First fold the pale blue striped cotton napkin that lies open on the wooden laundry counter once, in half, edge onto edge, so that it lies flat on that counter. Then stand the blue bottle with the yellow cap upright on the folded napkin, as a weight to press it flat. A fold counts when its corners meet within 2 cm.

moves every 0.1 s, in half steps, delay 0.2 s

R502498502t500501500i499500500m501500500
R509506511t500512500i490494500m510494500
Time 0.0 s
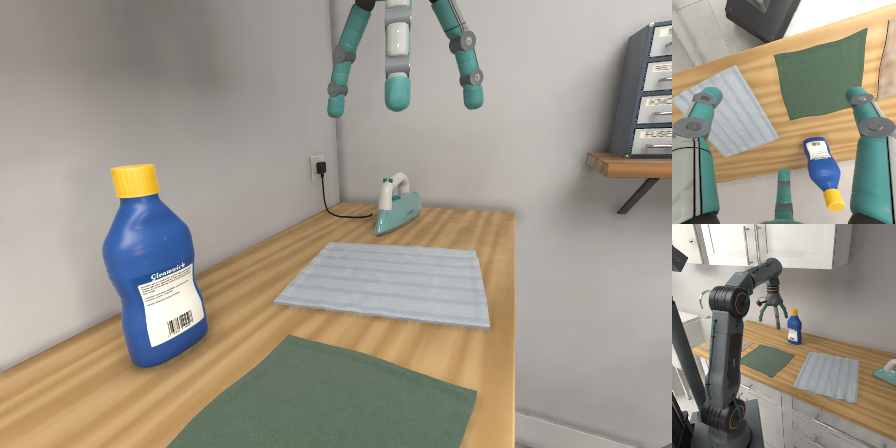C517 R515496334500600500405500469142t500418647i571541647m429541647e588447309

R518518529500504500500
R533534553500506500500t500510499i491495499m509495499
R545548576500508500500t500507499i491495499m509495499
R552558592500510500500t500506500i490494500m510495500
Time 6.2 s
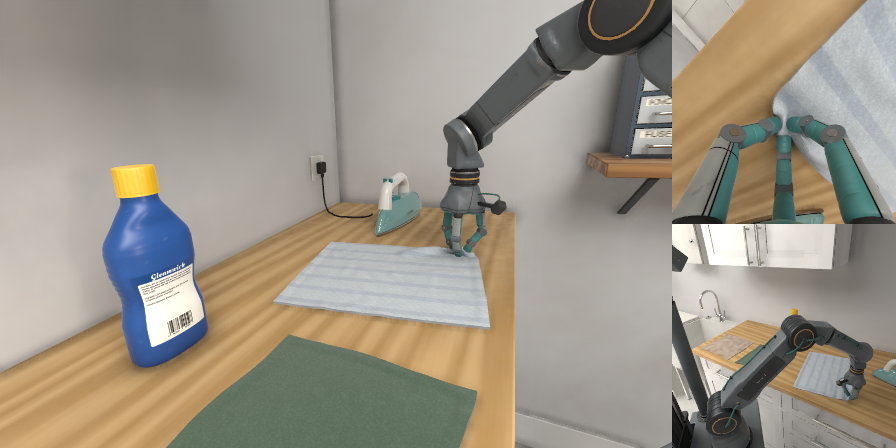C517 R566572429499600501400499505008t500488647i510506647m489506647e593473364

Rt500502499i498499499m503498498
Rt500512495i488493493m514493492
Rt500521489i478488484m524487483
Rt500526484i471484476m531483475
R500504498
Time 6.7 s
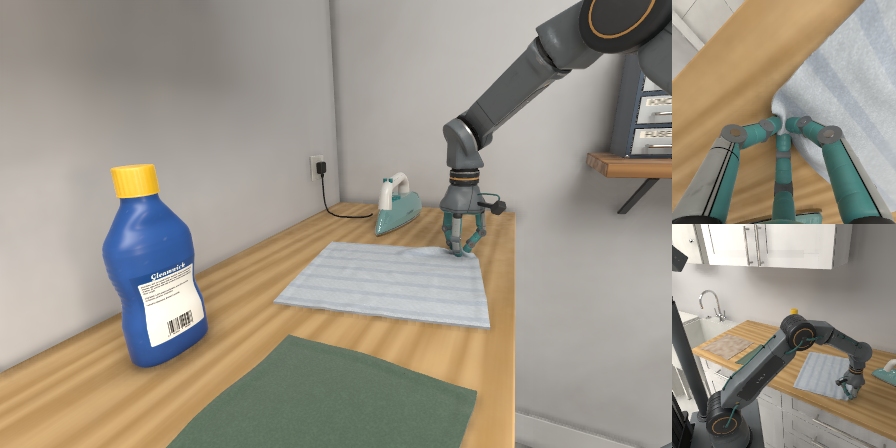C517 R566572428499600501400499505005t500489647i509505647m491505647e593472364

Rt500524485i472484477
hold
R500498500
R500494498498494500500
R500486496498488498500
R499474492498478498500
R497460486500470498500
R494450476500464500500m529484476
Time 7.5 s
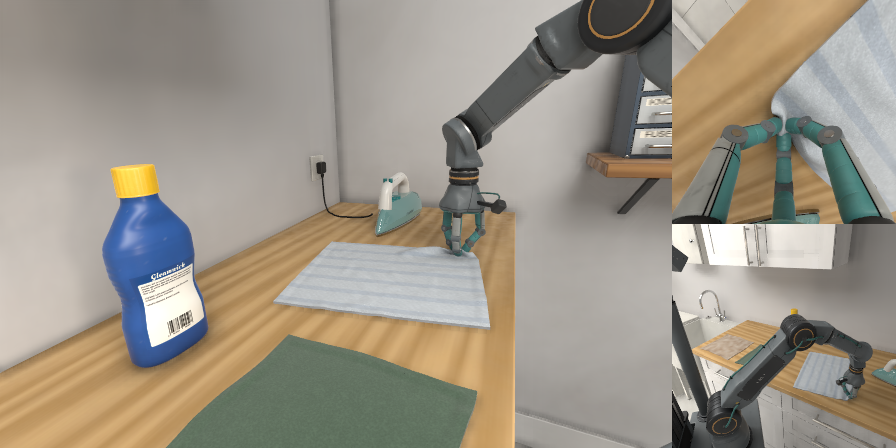C517 R566572428500600500400500502004t500490647i508505646m491505647e593472364

R489446467500460500500
R486446455498456500500
R483450445498456500500
R480454435500456500500
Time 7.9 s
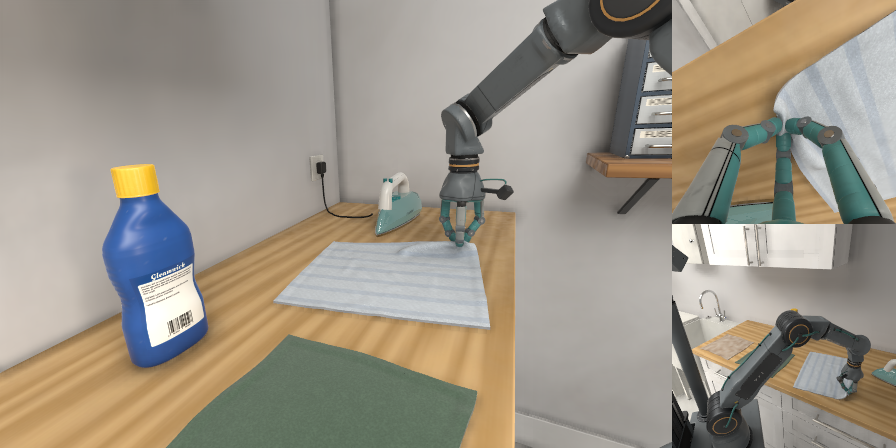C517 R564564425500600500402500481004t500490647i508506646m491504647e594468359

R480458429500456500500
R477464422500456500500
R475470418498456500500
R473478416498456500500
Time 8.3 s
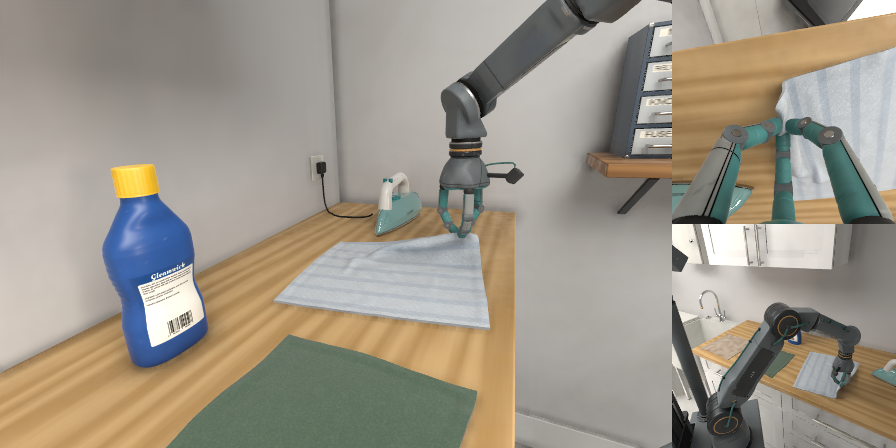C517 R561556414500600500411500455004t500490647i507506646m491504647e594461350

R473486416498456500500
R475496416498456500500
R475502416498454500500
R475510420498454500500
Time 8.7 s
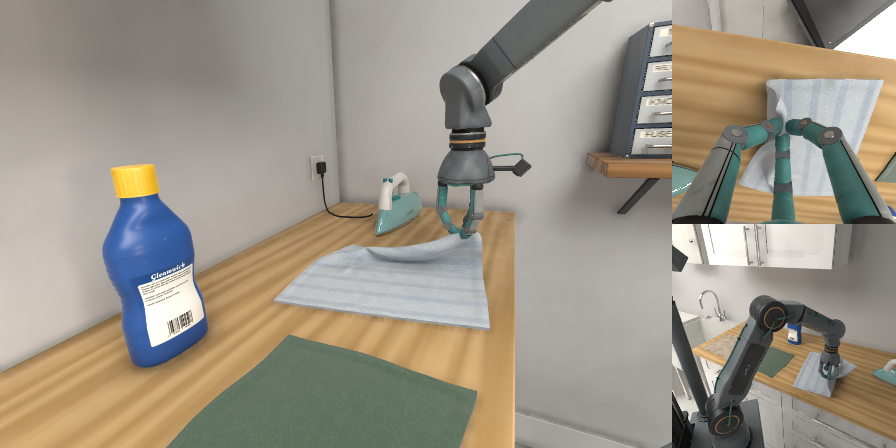C517 R556552399500600500426500432004t500490647i507507646m490503647e594455339

R477518424500456500500
R480526429500456502500
R480532435500456502500
R483538443498456500500
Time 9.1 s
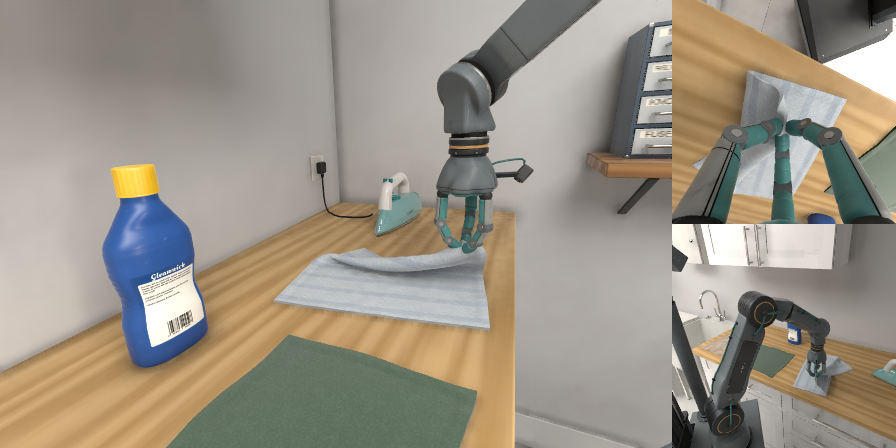C517 R551553384501600500448500414004t500490646i506507646m490503647e594451331

R486542451498456500500
R491542463498460500500
R494540472500464500500
R496532482500472500500
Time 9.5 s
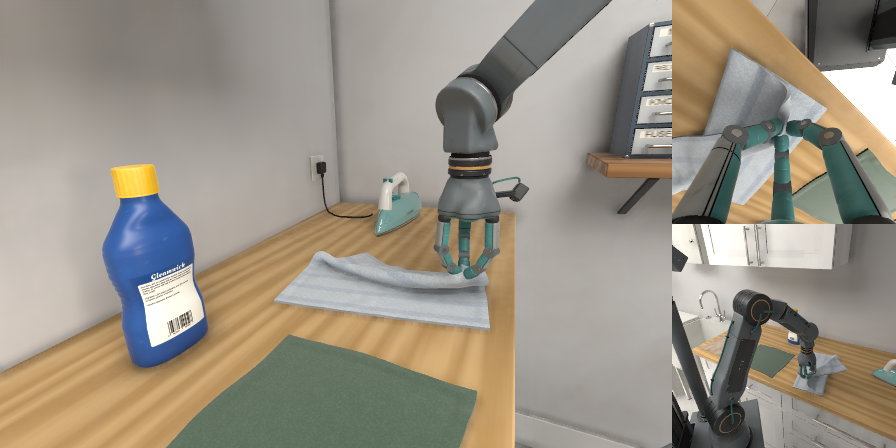C517 R548560374501600500474500403004t500490646i506507646m490502647e592451328

R497524490500480502500
hold
R502504498
R502500500500498500500
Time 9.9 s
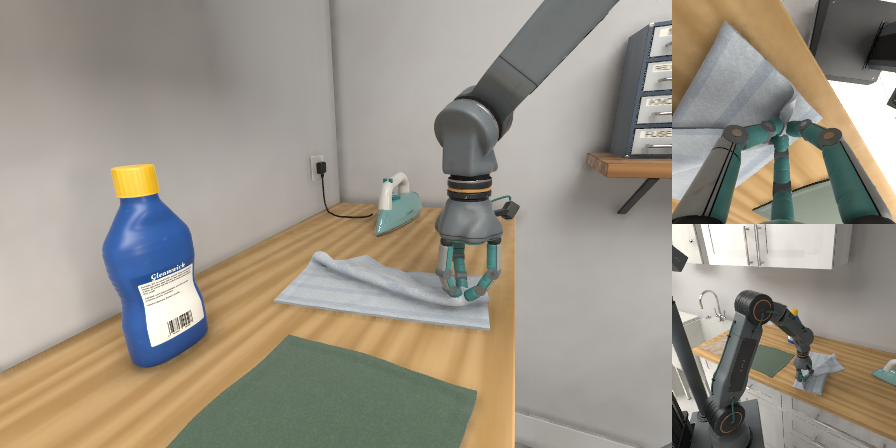C517 R547567370501600500492500400004t500490646i505508646m489502647e589452329

hold
hold
hold
hold
